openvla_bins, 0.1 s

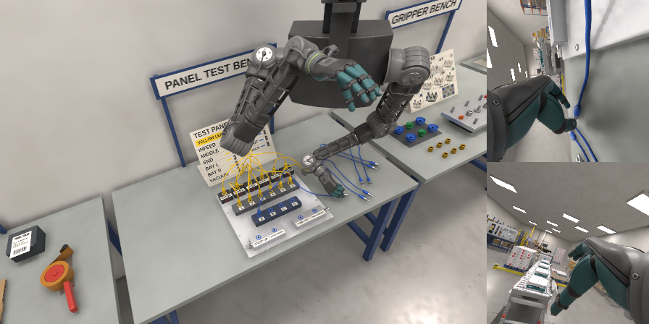R 275 -143 667, 52 86 -3, 6 -7 -100, 96, tips 15 -12 123, 21 106 124, 4 106 125, -13 107 122. L 472 144 1380, 86 38 34, 1 -68 73, 15, tips 15 -26 124, 15 -68 125, 6 -44 74, -10 -40 66. Base. Camera 1109, -9 -73 -68

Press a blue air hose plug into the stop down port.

128 128 128 128 128 128 255 128 128 128 128 128 128 128 128 128 128 128 128 128 132 131 128 128 128 38 128 128 128 128 128 128 128 128 128 128 128 128 128 128 128
